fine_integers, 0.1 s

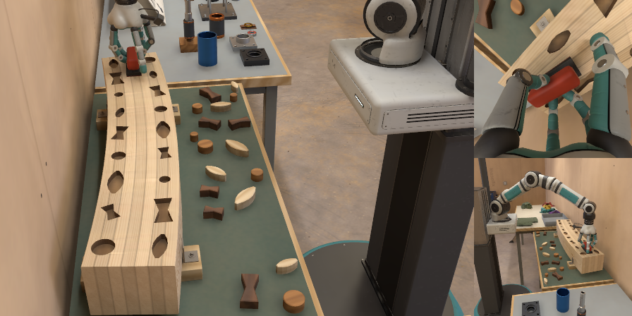R 639 -337 184, 0 0 -100, 100 -1 0, 30, tips 0 -22 146, 89 -29 145, 14 19 146, -14 20 145, -90 -29 145. Base. Camera 580 1144 826, -13 -82 -56, -99 15 0
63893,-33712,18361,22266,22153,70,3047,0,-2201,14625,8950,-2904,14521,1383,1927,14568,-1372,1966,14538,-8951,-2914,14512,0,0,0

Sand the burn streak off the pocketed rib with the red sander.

63714,-37529,17862,22230,22140,43,1552,0,240,13156,8940,-2910,14527,780,-169,13469,-954,-121,13537,-8939,-2920,14519,-1,1,-3
